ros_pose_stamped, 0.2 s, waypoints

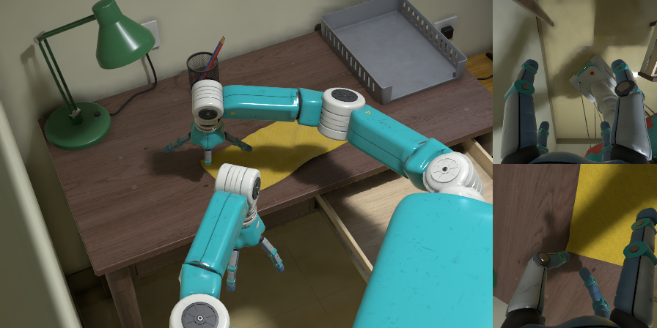R 641 -374 825, 18 -19 -97, -37 89 -24, 25, tips 0 -19 123, 96 0 108, 0 19 123, -96 0 109. L 415 -55 904, 0 0 -100, 0 -100 0, 126, tips 0 73 123, 73 0 123, 0 -73 123, -73 0 123. Camera -19 838 2197, 29 -63 -72, -93 -37 -6
right_pose: {position: {x: 0.6412, y: -0.3737, z: 0.8255}, orientation: {x: -0.200, y: 0.971, z: -0.112, w: 0.068}}
right_gripper: {position: 0.0247}
right_thumb: {thumb_x: 0.0000, thumb_y: -0.0188, thumb_z: 0.1235}
right_index: {index_x: 0.0964, index_y: 0.0000, index_z: 0.1084}
right_middle: {middle_x: 0.0000, middle_y: 0.0193, middle_z: 0.1234}
right_ring: {ring_x: -0.0957, ring_y: 0.0000, ring_z: 0.1091}
left_pose: {position: {x: 0.4154, y: -0.0554, z: 0.9041}, orientation: {x: -1.000, y: 0.000, z: 0.001, w: 0.000}}
left_gripper: {position: 0.1261}
left_thumb: {thumb_x: 0.0000, thumb_y: 0.0727, thumb_z: 0.1231}
left_index: {index_x: 0.0728, index_y: 0.0000, index_z: 0.1231}
left_middle: {middle_x: 0.0000, middle_y: -0.0728, middle_z: 0.1231}
left_ring: {ring_x: -0.0728, ring_y: 0.0000, ring_z: 0.1231}

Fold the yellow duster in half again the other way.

right_pose: {position: {x: 0.6357, y: -0.3711, z: 0.8257}, orientation: {x: -0.131, y: 0.985, z: -0.095, w: 0.058}}
right_gripper: {position: 0.0244}
right_thumb: {thumb_x: 0.0000, thumb_y: -0.0186, thumb_z: 0.1234}
right_index: {index_x: 0.0958, index_y: 0.0000, index_z: 0.1085}
right_middle: {middle_x: 0.0000, middle_y: 0.0194, middle_z: 0.1235}
right_ring: {ring_x: -0.0960, ring_y: 0.0000, ring_z: 0.1090}
left_pose: {position: {x: 0.4155, y: -0.0554, z: 0.9040}, orientation: {x: -1.000, y: 0.000, z: 0.001, w: 0.000}}
